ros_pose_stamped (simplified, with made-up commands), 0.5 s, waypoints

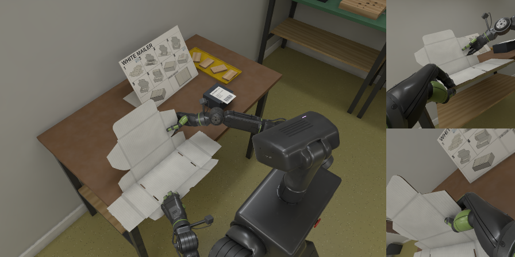R 617 -114 981, 21 95 -22, 94 -26 -21, 0, tips 16 37 124, 21 49 125, 4 48 122, -13 46 119, -28 49 109. L 384 74 896, 47 -51 -72, -80 11 -59, 0, tips 14 -39 123, 21 -51 125, 5 -53 125, -13 -53 122, -28 -50 109. Base. Camera -44 455 1984, 44 -49 -76, -75 -66 0
right_pose: {position: {x: 0.6170, y: -0.1145, z: 0.9805}, orientation: {x: -0.659, y: -0.419, z: -0.443, w: 0.440}}
right_gripper: {position: 0.0000}
right_thumb: {thumb_x: 0.0156, thumb_y: 0.0373, thumb_z: 0.1239}
right_index: {index_x: 0.0212, index_y: 0.0493, index_z: 0.1253}
right_middle: {middle_x: 0.0037, middle_y: 0.0481, middle_z: 0.1221}
right_ring: {ring_x: -0.0129, ring_y: 0.0457, ring_z: 0.1189}
right_little: {little_x: -0.0279, little_y: 0.0486, little_z: 0.1090}
left_pose: {position: {x: 0.3842, y: 0.0745, z: 0.8955}, orientation: {x: -0.554, y: 0.745, z: -0.371, w: 0.037}}
left_gripper: {position: 0.0000}
left_thumb: {thumb_x: 0.0143, thumb_y: -0.0389, thumb_z: 0.1234}
left_index: {index_x: 0.0206, index_y: -0.0509, index_z: 0.1247}
left_middle: {middle_x: 0.0054, middle_y: -0.0528, middle_z: 0.1254}
left_ring: {ring_x: -0.0131, ring_y: -0.0528, ring_z: 0.1221}
left_little: {little_x: -0.0281, little_y: -0.0495, little_z: 0.1094}
base: {forward: 0.0000, left: 0.0000, turn_left: 0.000}

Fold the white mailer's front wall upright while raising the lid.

right_pose: {position: {x: 0.6183, y: -0.1130, z: 0.9805}, orientation: {x: -0.661, y: -0.412, z: -0.444, w: 0.443}}
right_gripper: {position: 0.0010}
right_thumb: {thumb_x: 0.0176, thumb_y: 0.0773, thumb_z: 0.1019}
right_index: {index_x: 0.0173, index_y: 0.0217, index_z: 0.1098}
right_middle: {middle_x: 0.0048, middle_y: 0.0413, middle_z: 0.1179}
right_ring: {ring_x: -0.0108, ring_y: 0.0420, ring_z: 0.1173}
right_little: {little_x: -0.0275, little_y: 0.0485, little_z: 0.1087}
left_pose: {position: {x: 0.3998, y: 0.0745, z: 0.9067}, orientation: {x: -0.625, y: 0.731, z: -0.233, w: -0.140}}
left_thumb: {thumb_x: 0.0212, thumb_y: -0.0787, thumb_z: 0.0997}
left_index: {index_x: 0.0189, index_y: -0.0298, index_z: 0.1134}
left_middle: {middle_x: 0.0046, middle_y: -0.0443, middle_z: 0.1212}
left_ring: {ring_x: -0.0120, ring_y: -0.0468, ring_z: 0.1197}
left_little: {little_x: -0.0271, little_y: -0.0455, little_z: 0.1074}
base: {forward: -0.0003, left: -0.0005, turn_left: 0.000}
